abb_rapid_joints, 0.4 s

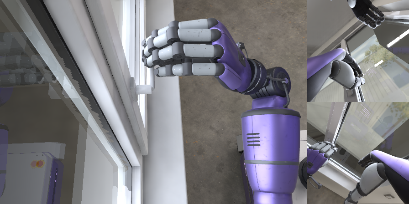R joints 114 48 -54 116 -90 116 -116, 576 -328 1427, 0 0 -100, 100 0 0, 168, tips 26 -18 216, 37 182 218, 7 183 219, -22 184 213, -49 181 180. L joints 60 8 -79 110 -67 -85 75, 765 -92 1277, 100 0 0, 0 0 -100, 17, tips 28 -52 220, 36 -93 216, 7 -97 216, -22 -101 211, -48 -102 191. Torso joints 455. Camera 731 325 1842, 5 -45 -89, -100 2 -7
T_ROB_R: MoveAbsJ [113.9,48.5,-53.7,115.6,-90.1,116.1,-116.4], vmax, fine, tool0;
T_ROB_R: g_MoveTo 168.0;
T_ROB_R: Set_thumb [26.2,-18.4,216.2];
T_ROB_R: Set_index [36.9,182.4,218.3];
T_ROB_R: Set_middle [6.9,183.1,219.3];
T_ROB_R: Set_ring [-21.9,183.8,212.8];
T_ROB_R: Set_little [-49.1,180.7,180.0];
T_ROB_L: MoveAbsJ [60.3,7.6,-79.1,109.6,-66.8,-84.5,74.8], vmax, fine, tool0;
T_ROB_L: g_MoveTo 16.8;
T_ROB_L: Set_thumb [28.1,-52.0,219.6];
T_ROB_L: Set_index [35.6,-93.1,215.9];
T_ROB_L: Set_middle [7.3,-97.0,216.1];
T_ROB_L: Set_ring [-21.9,-101.2,211.4];
T_ROB_L: Set_little [-48.3,-102.4,191.2];
Set_torso [455.4];

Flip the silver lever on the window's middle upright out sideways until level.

T_ROB_L: MoveAbsJ [59.7,7.8,-79.8,109.5,-67.8,-84.7,75.4], vmax, fine, tool0;
T_ROB_L: g_MoveTo 48.1;
T_ROB_L: Set_thumb [26.6,-38.0,217.5];
T_ROB_L: Set_index [35.8,-118.3,217.9];
T_ROB_L: Set_middle [7.3,-118.1,218.2];
T_ROB_L: Set_ring [-21.9,-119.2,212.4];
T_ROB_L: Set_little [-48.3,-124.4,191.2];
